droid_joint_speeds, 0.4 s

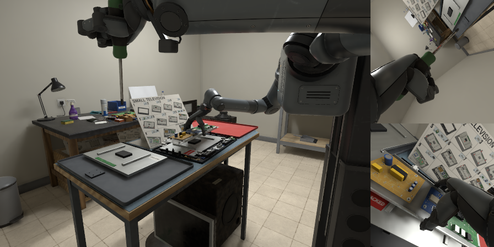R joints 10 46 -32 121 16 -81 62, 520 -226 78, -6 3 -100, 97 -25 -7, 96, tips 16 -5 123, 30 112 119, 6 112 121, -19 114 117. L joints 120 144 -122 116 -44 21 40, 515 492 453, 88 45 -12, -44 89 13, 0, tips 23 -36 94, 25 -44 66, 6 -39 66, -13 -38 60. Torso joints 734. Base. Camera 195 796 370, 34 -91 -22, -94 -35 -1

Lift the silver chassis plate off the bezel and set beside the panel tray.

[0.18, -0.20, -0.23, 0.06, -0.15, -0.27, 0.20, 0.10, 0.000, 0.000, 0.000, 0.000, 0.003, 0.000, 0.000, 0.000, 0.000, 0.000, 0.000, 0.000, 0.00, 0.00, 0.00, 0.00, 0.00, 0.00, 0.00, 1.00, 0.000, 0.000, 0.000, 0.000, 0.000, 0.000, 0.000, 0.000, 0.000, 0.000, 0.000, 0.000, -0.001, 0.000, 0.000, 0.000]
